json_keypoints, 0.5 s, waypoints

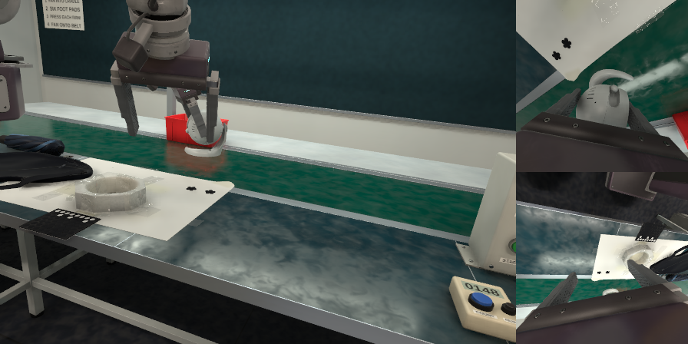R 365 273 234, -23 48 -85, -91 -40 2, 110. L 172 714 144, 31 25 -92, -67 74 -3, 92. Camera 655 -165 335, -29 91 -30, 94 33 9
{"right": {"points": [391.7, 215.9, 335.4, 424.1, 299.4, 232.5, 305.2, 246.9, 234.6]}, "left": {"points": [134.3, 683.6, 253.9, 133.9, 754.9, 142.5, 209.1, 672.6, 145.3]}}

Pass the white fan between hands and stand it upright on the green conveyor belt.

{"right": {"points": [392.5, 215.3, 336.1, 424.8, 298.8, 233.0, 305.7, 246.7, 235.5]}, "left": {"points": [114.3, 730.9, 233.6, 96.6, 796.8, 122.7, 184.6, 746.8, 125.1]}}
